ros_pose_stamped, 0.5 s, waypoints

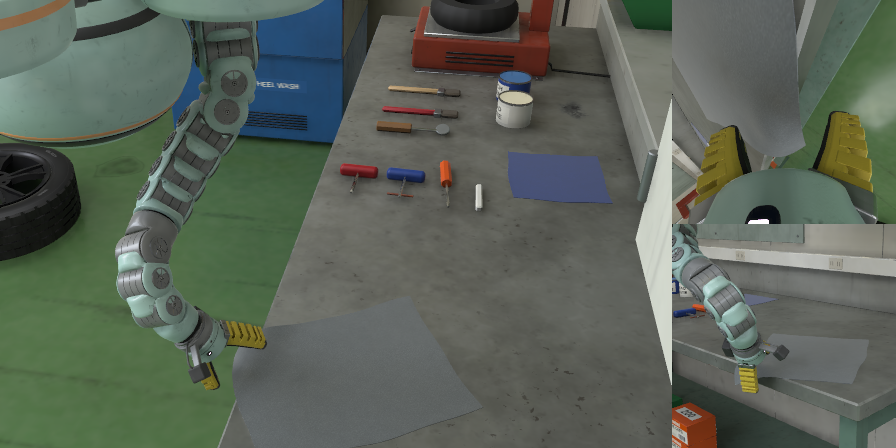R 117 -212 8, 60 -16 -78, -75 22 -62, 76. Camera -324 -1118 939, 48 68 -55, 82 -58 1
pose: {position: {x: 0.1169, y: -0.2124, z: 0.0085}, orientation: {x: -0.567, y: 0.756, z: -0.259, w: 0.202}}
gripper: {position: 0.0758}

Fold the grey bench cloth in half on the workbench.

pose: {position: {x: 0.1154, y: -0.2117, z: 0.0073}, orientation: {x: -0.568, y: 0.757, z: -0.256, w: 0.199}}
gripper: {position: 0.0499}
